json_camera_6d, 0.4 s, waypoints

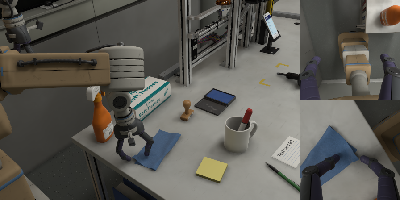R -41 179 956, 21 80 56, -96 26 -2, 43, tips 0 -30 146, 0 30 147. L -404 -109 985, 9 83 55, 75 31 -59, 126, tips 0 75 146, 0 -74 147. Camera 693, -9 -83 -55
{"right": {"position": [-0.041, 0.179, 0.956], "rotation": [0.164, 0.532, -0.831, -0.964, 0.265, -0.020], "gripper": 0.043, "thumb": [0.000, -0.030, 0.146], "index": [0.000, 0.030, 0.147]}, "left": {"position": [-0.404, -0.109, 0.985], "rotation": [0.660, -0.462, 0.592, 0.746, 0.314, -0.587], "gripper": 0.126, "thumb": [0.000, 0.075, 0.146], "index": [0.000, -0.074, 0.147]}}

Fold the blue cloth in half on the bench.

{"right": {"position": [-0.041, 0.179, 0.956], "rotation": [0.164, 0.532, -0.831, -0.964, 0.265, -0.020], "gripper": 0.028, "thumb": [0.000, -0.022, 0.146], "index": [0.000, 0.022, 0.147]}, "left": {"position": [-0.404, -0.109, 0.985], "rotation": [0.660, -0.463, 0.592, 0.746, 0.313, -0.587], "gripper": 0.126, "thumb": [0.000, 0.075, 0.146], "index": [0.000, -0.074, 0.147]}}
